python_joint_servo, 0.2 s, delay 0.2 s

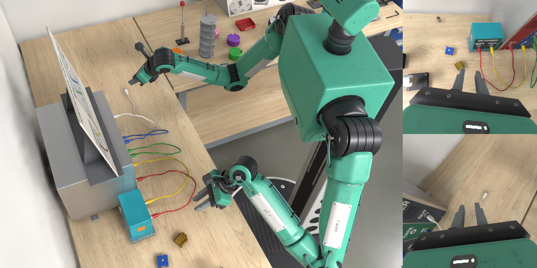R joints 21 17 -9 110 -7 -96 39, 641 -354 186, 56 -36 -75, -55 -84 -1, 25. L joints 9 35 -28 138 11 -95 43, 477 220 176, 62 1 -78, 1 -100 0, 25. Torso joints 779. Base. Camera 611 823 1327, -13 -60 -79, -99 17 4
right.servo_j([0.361, 0.294, -0.155, 1.919, -0.126, -1.667, 0.680])
right.gripper.move(0.025)
left.servo_j([0.153, 0.604, -0.492, 2.411, 0.195, -1.658, 0.757])
left.gripper.move(0.025)
torso.move(0.779)
base.move(0.000, 0.000, 0.000)

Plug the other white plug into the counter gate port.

right.servo_j([0.388, 0.264, -0.113, 1.641, -0.292, -1.568, 0.915])
